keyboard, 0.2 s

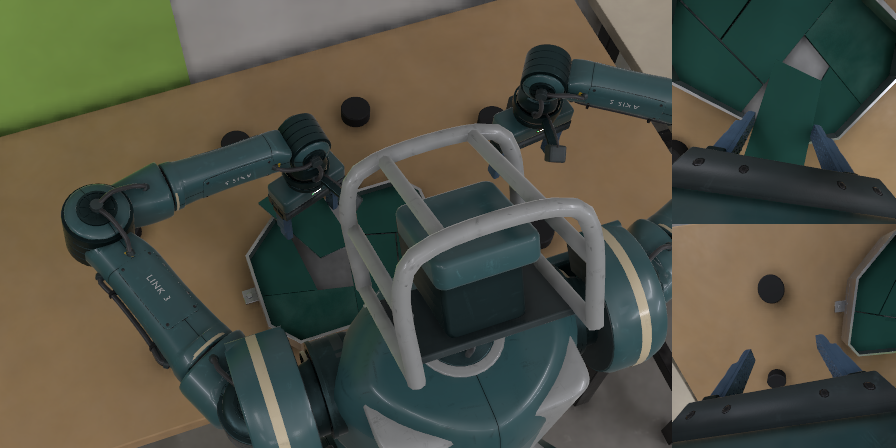R 267 1195 791, -1 100 0, -90 -1 -43, 86. L -64 1249 721, 0 100 1, -79 0 -61, 78. Base. Camera 1329, -2 87 49, 100 2 0

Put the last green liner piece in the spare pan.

L> d11 f10 s16 e12 x4
